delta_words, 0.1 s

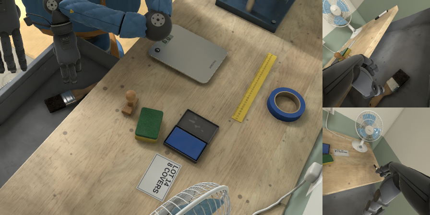R -263 727 630, 0 100 0, 23 0 -97, 96, tips 17 -13 122, 29 106 124, 6 107 125, -18 107 121. L -201 1036 802, 0 100 0, -39 0 92, 42, tips 17 -18 124, 26 -76 125, 6 -76 125, -13 -41 66. Camera 1168, 8 83 55, 100 -9 0

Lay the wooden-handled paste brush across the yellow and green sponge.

R right 0 tipaway 0 L right 15 down 16 away 6 ccw 3 open 4t500502500i500498500m500499500r500500500
